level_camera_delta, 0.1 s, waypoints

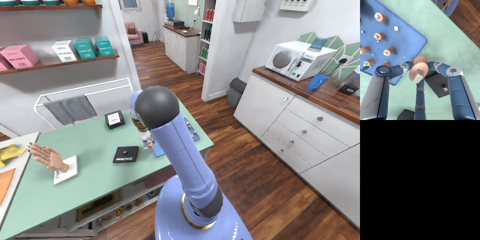R -191 636 406, 0 100 0, -86 0 -51, 33, tips 0 -26 146, 20 12 146, -20 12 146. Base. Camera 731, 0 72 69, 100 0 0

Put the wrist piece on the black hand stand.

R469487496500547500486t500515494i483489491m516488492
